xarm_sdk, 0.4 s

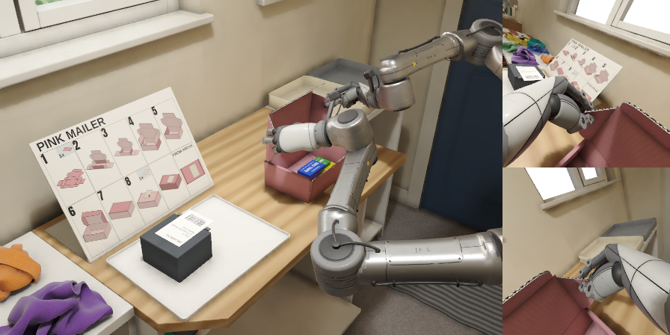R 739 -163 977, 79 31 -52, 38 -92 3, 0, tips 18 44 133, 30 55 135, 5 58 134, -11 47 60. L 762 107 976, 73 -45 -52, -54 -84 -2, 0, tips 18 -44 133, 28 -56 134, 9 -57 134, -11 -47 60. Base. Camera 169 1100 1591, 48 -71 -52, -83 -56 0
right.set_servo_cartesian([739.3, -163.4, 977.5, 176.9, -58.5, 25.2])
right.set_gripper_position(0)
right.move_thumb(17.5, 43.9, 133.3)
right.move_index(29.7, 55.4, 134.6)
right.move_middle(4.8, 58.1, 134.3)
right.move_ring(-10.7, 47.1, 60.1)
left.set_servo_cartesian([762.2, 106.7, 975.8, -177.3, -58.8, -34.9])
left.set_gripper_position(0)
left.move_thumb(17.5, -44.1, 133.5)
left.move_index(28.0, -56.2, 134.4)
left.move_middle(9.0, -57.5, 134.4)
left.move_ring(-10.6, -46.6, 60.4)
base.move(0.0, 0.0, 0.0)

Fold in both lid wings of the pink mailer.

right.set_servo_cartesian([737.1, -157.8, 976.9, 176.8, -58.5, 25.6])
right.move_thumb(18.0, 69.4, 121.3)
right.move_index(22.3, 43.4, 128.6)
right.move_middle(5.8, 46.1, 127.3)
right.move_ring(-11.1, 46.5, 60.2)
left.set_servo_cartesian([758.7, 101.8, 976.0, -177.3, -58.8, -35.3])
left.move_thumb(18.0, -69.4, 122.0)
left.move_index(22.6, -46.6, 130.7)
left.move_middle(5.3, -45.4, 128.4)
left.move_ring(-10.6, -46.1, 60.3)
